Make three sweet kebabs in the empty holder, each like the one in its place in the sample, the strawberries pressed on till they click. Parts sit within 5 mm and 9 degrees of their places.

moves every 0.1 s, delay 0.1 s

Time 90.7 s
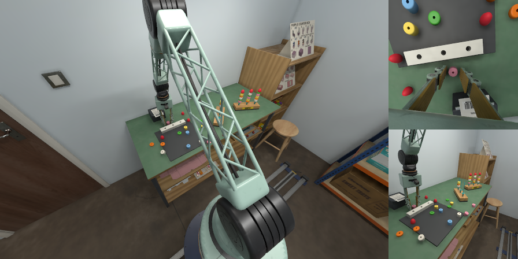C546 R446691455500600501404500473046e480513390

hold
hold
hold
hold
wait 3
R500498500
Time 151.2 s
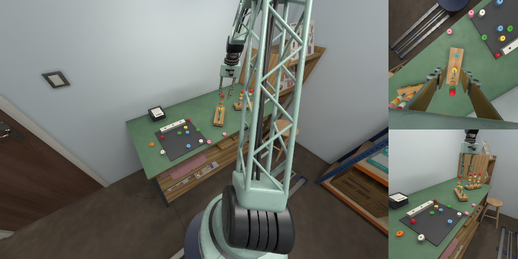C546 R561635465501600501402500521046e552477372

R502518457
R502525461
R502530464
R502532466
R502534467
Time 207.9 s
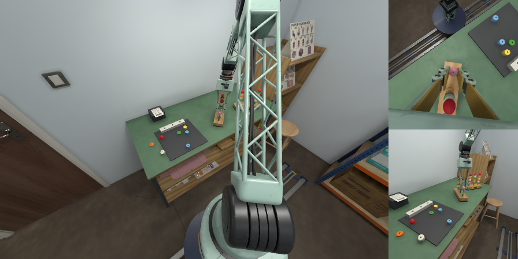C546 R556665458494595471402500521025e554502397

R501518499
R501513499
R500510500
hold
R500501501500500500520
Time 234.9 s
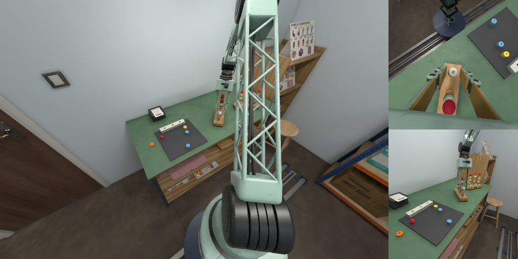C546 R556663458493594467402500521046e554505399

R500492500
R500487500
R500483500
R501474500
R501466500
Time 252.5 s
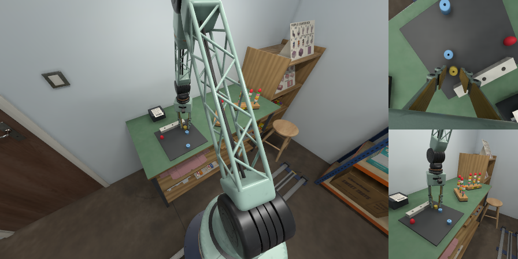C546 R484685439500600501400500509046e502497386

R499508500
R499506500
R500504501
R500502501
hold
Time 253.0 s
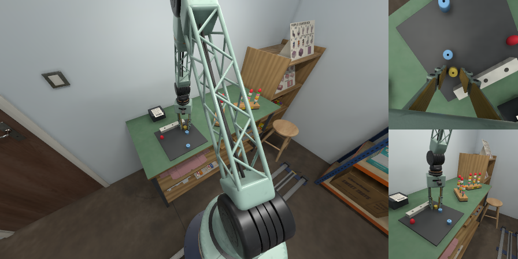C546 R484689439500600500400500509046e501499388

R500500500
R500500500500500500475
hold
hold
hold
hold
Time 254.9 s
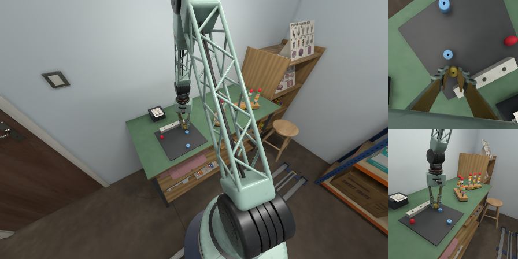C546 R484686439500600501400500509028e502497387

R501482500
R501476500
R504469500
R512464502
R520464504499501500500
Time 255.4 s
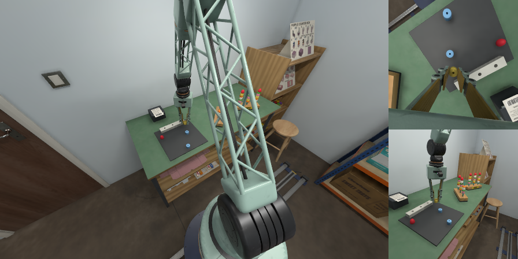C546 R486672439500600501400500509028e505489380

R528468506499502500500
R533474508499503500500
R537476510499503499500
R539476511499502499500
R539477511500502499500
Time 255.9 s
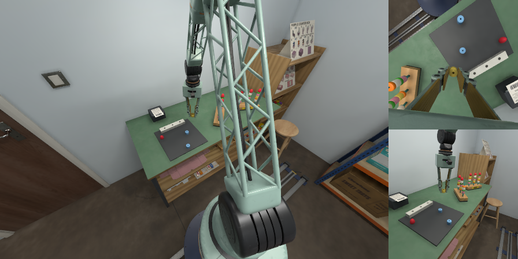C546 R503656443499600500401499513028e518479373

R539478511500503499500
R537478510500503498500
R537478509500502498500
R538480509500502498500
R539482510500503499500
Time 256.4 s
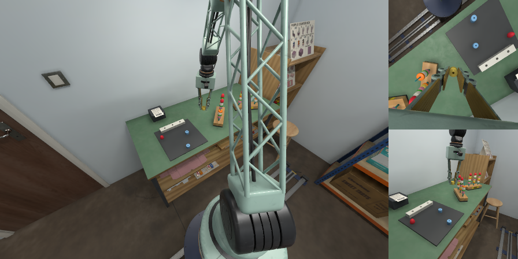C546 R523644449499600501402499518028e531474368

R541485510
R543489510500502499500
R543494510
R541499510
R534504509
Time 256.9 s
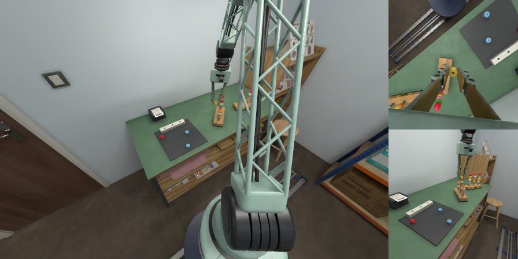C546 R546638454499600500402499521028e544472367

R526508506
R515511504
R506511502
R501508501
hold
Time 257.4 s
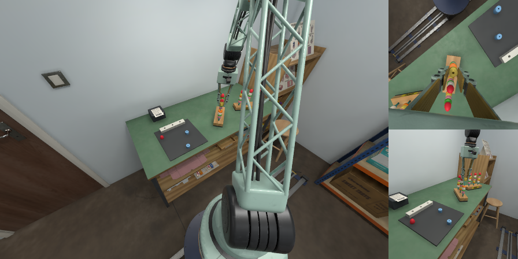C546 R556642457500600500402500521028e550476371

hold
hold
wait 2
R500502500
R499504500
R499505500
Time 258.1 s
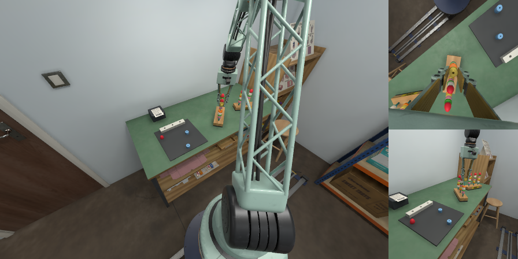C546 R556643457500600501402500521028e550476372

R500504500
R500504500
R500504500
R500503500
R500503500
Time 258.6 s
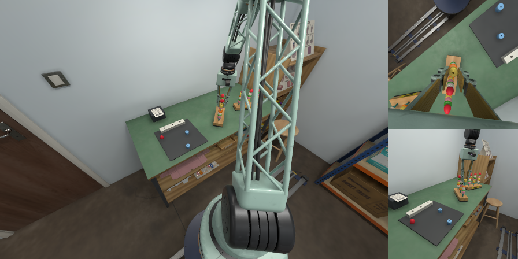C546 R555645457500600501402500521028e550477373

R500504500
R500505500
R500505500
R500505500
hold
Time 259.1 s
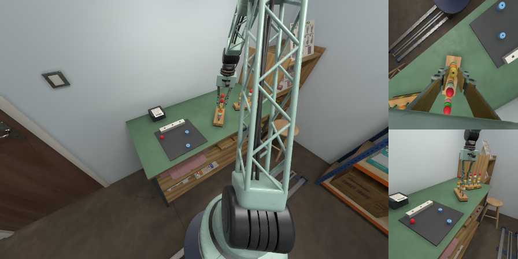C546 R555647457500600501402500521028e550478375

hold
hold
R500507500
R499514500
R500517501
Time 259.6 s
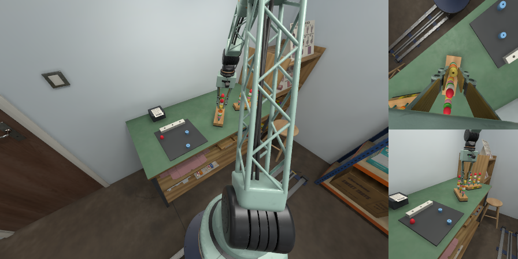C546 R555649457500600501402500521028e550479376

R501513500
R501507500
R500502500500500500518
hold
hold
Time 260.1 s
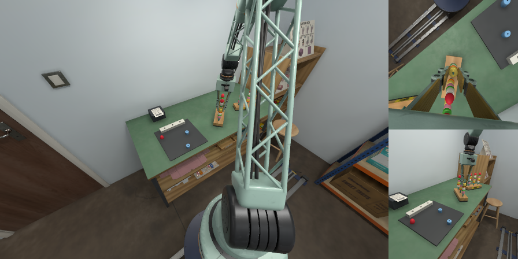C546 R556655457500600500402500521028e550482379

hold
hold
hold
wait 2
R500497500
R499492499
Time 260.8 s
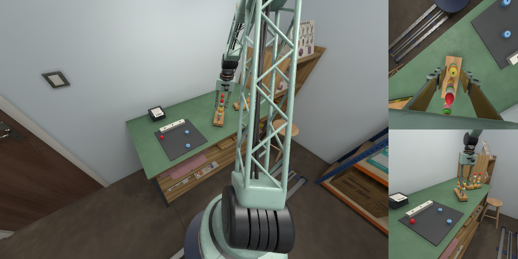C546 R556655457500600500402500521046e550482379

R499486499
R500481499
R500473500
R497466500500500500500
R484467495
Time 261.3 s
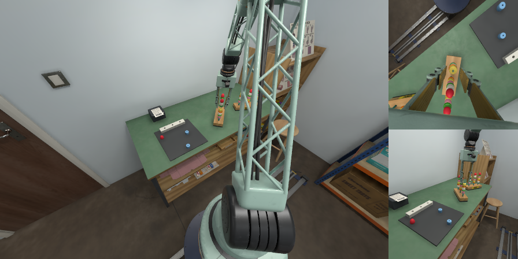C546 R555646457500600501402500521046e549478373

R471473490
R460485486
R455496484
R454504483
R455508482
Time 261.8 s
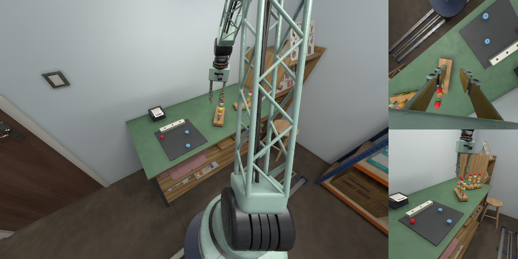C546 R539634451501600501402501521046e540470364

R455511482
R454513482
R455513483
R457513483
R457514483
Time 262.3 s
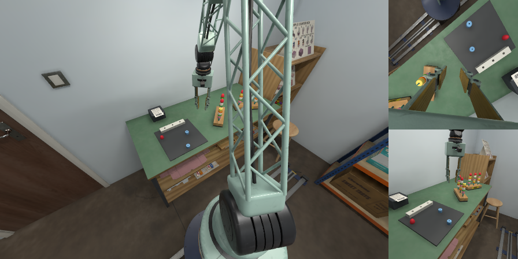C546 R515640441502600501402502521046e527469361

R458514483
R457514483
R457514483
R455514482
R455514483
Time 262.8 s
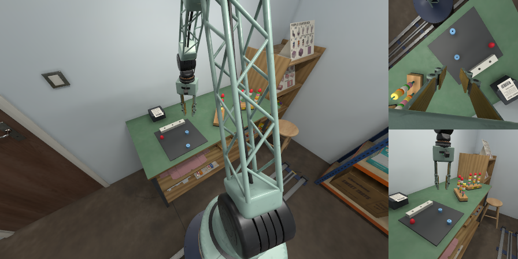C546 R492648432502600501402502521046e513471361

R455514484
R456514485
R455514484
R455514484
R456515484
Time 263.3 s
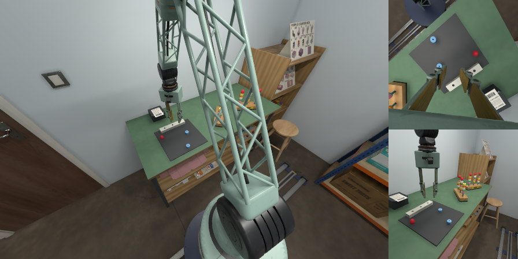C546 R467655423502600501402502521046e497475360

R457516484
R460520485
R464526486
R473535490
R483539493
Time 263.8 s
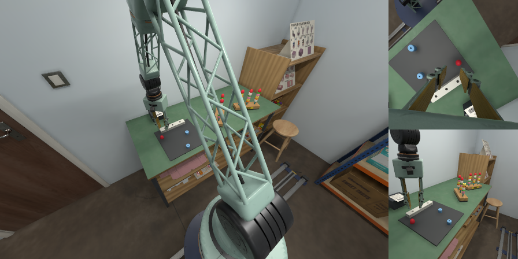C546 R445666414502600501402502521046e480482360

R492538498
R498533500
R501524500
R502516499
R502508499
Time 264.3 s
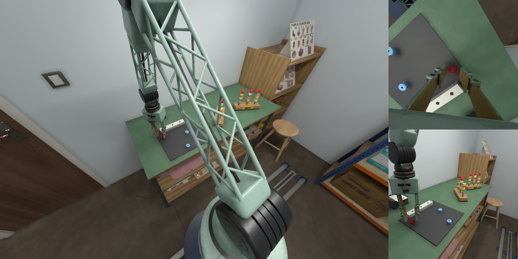C546 R440684412501600500402501521046e471494368

hold
R500500500
hold
hold
R501503501
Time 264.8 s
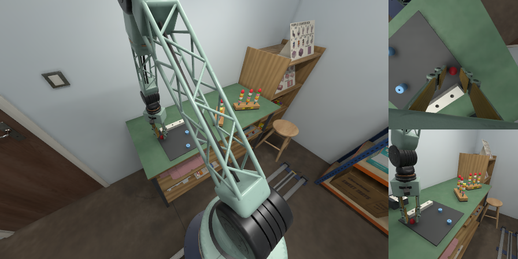C546 R441686412500600500402500521046e471496369

R501506502
R500508502
R500506501
R500504501
R500502500
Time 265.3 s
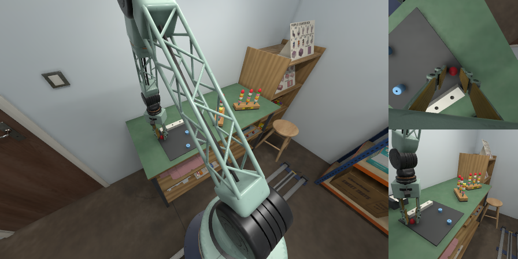C546 R441689413500600500402500521046e470498371

hold
R500500500500500500470
hold
hold
hold
hold
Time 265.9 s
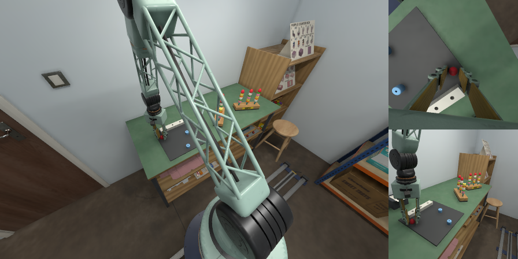C546 R441689413500600500402500521035e470498371

hold
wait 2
R500498500
R500495500
R500491500
R500488500
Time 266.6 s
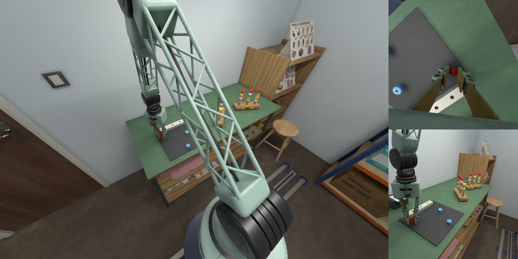C546 R441688413500600500402500521027e470497371

R500484500
R500481501
R501474502
R505469503
R515465506
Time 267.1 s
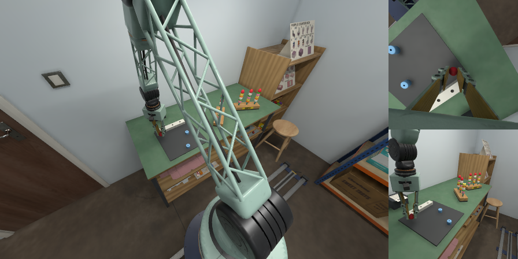C546 R441679413500600501402500521027e474491366

R526468509
R535476512
R541483515
R543488517
R542488517
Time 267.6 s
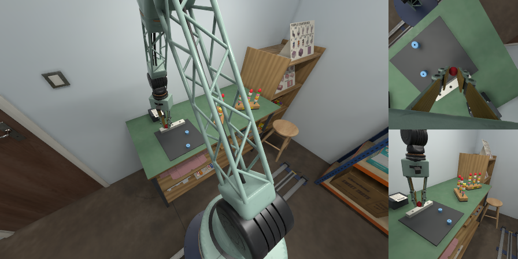C546 R456663418499600501402499521027e489480362

R542488516
R542488515
R542487515
R541487516
R542487516
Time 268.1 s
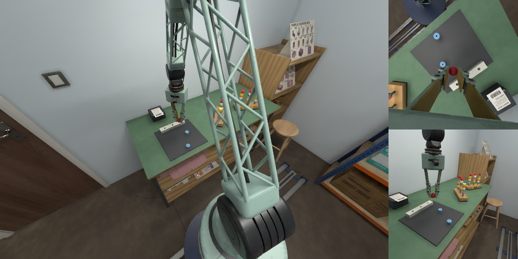C546 R479656427499600500402499521027e505475364

R542487516
R542487517
R542488517
R543488516
R543488515
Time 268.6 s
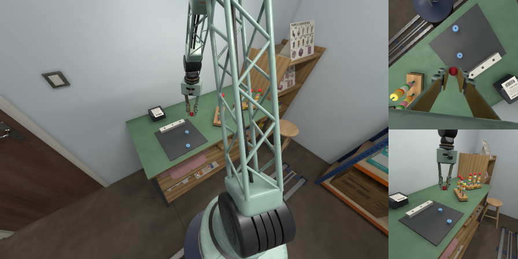C546 R501649436499600500402499521027e519473365

R543487516
R543487517
R543488516
R543489517
R543491516
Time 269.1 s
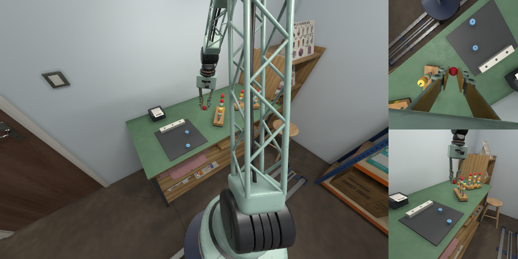C546 R525642445499600500402499521027e533471365

R543493516
R543496516
R541499517
R534504514
R526508511
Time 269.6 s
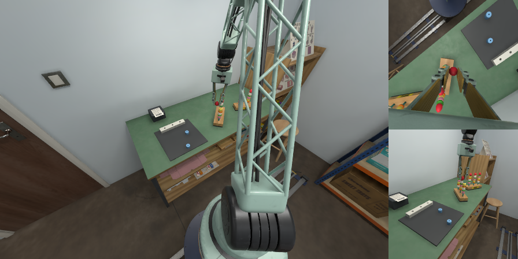C546 R548639454499600500402499521027e546473369

R515511507
R506513503
R501510501
R500503500
hold
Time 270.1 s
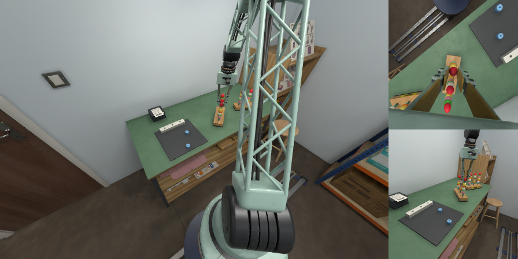C546 R556644457500600500402500521027e550477373

hold
hold
hold
R500501500
R500502499
hold
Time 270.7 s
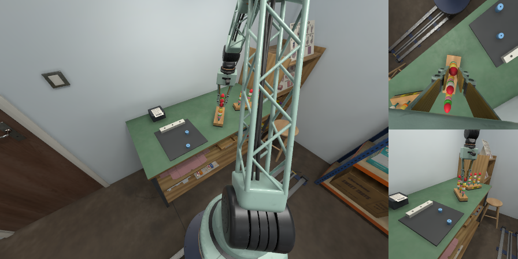C546 R556644457500600500402500521027e549477373

R500501500
R500502501
hold
R501502500
R501502500
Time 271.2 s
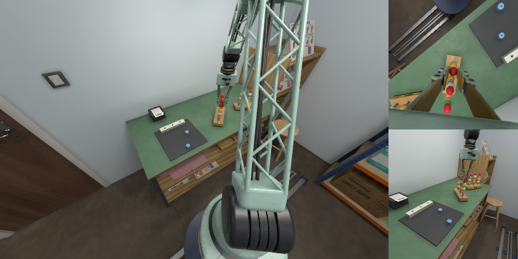C546 R556645457500600500402500521027e550478374

R500503500
R500502500
R500502500
hold
R500502499
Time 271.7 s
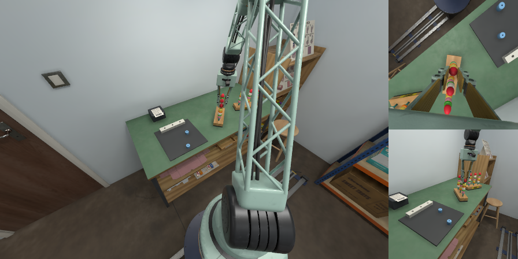C546 R556646457500600500402500521027e550478374

hold
R500502500
R500502500
R500503500
hold
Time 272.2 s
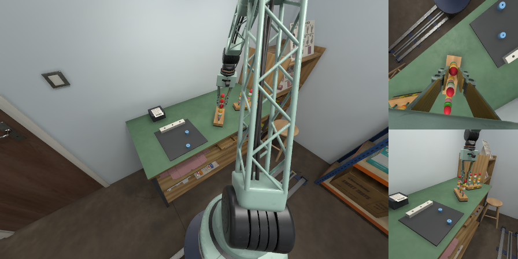C546 R556647457500600500402500521027e550478375

R500502500
hold
R500502500
hold
R499502500
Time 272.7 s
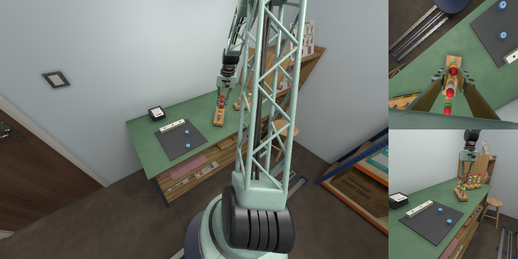C546 R556648457500600500402500521027e550479375

hold
hold
R500500500
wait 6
R501499501
R501498501
R500498500
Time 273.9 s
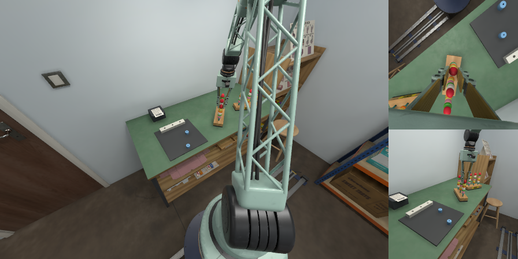C546 R556648457500600500402500521027e550479375

R500498500
R500498500
hold
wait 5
R500501500
R500502500
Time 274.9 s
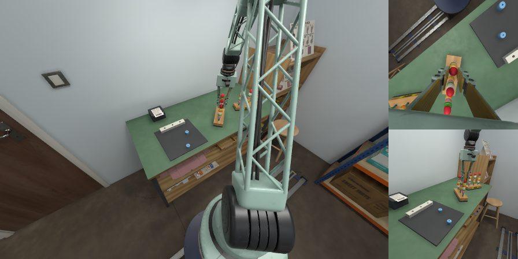C546 R556647457500600500402500521027e550479375

R500502500
R500502499
hold
R500500500500500500519
hold
